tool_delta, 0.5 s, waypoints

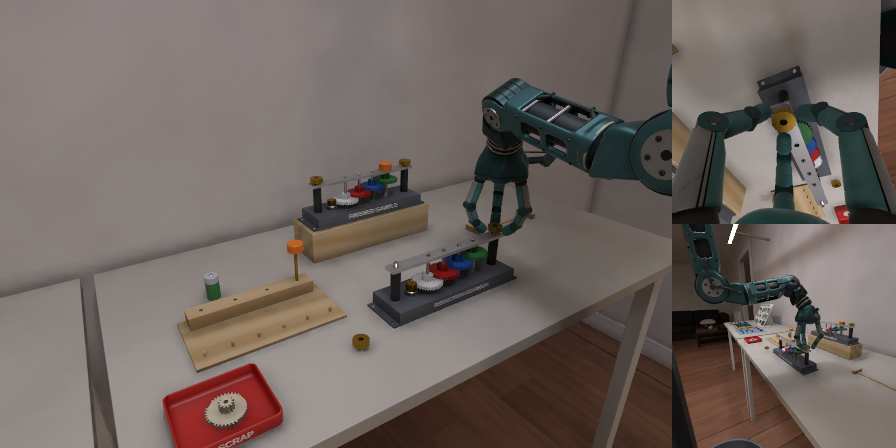R 292 347 772, 0 100 0, -35 0 -94, 34, tips 0 -26 153, 21 12 152, -22 13 152. Base. Camera 1257, -1 40 92, 100 3 0

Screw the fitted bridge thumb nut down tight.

R500500500501500447501t500500500i500500500m500500500 B500500500
